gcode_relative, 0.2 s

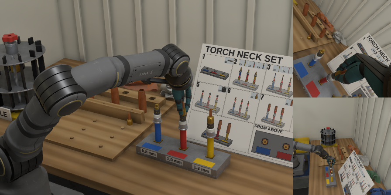R 451 -242 156, -2 0 -100, 99 17 -2, 10, tips 11 28 105, 18 50 106, 3 51 105. Base. Camera -610 -789 792, 76 47 -45, 51 -86 -5

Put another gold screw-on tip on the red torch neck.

G91 G1 X0.8 Y0.9 Z-1.9 A0.5 B0.4 C-23.6 S0.0
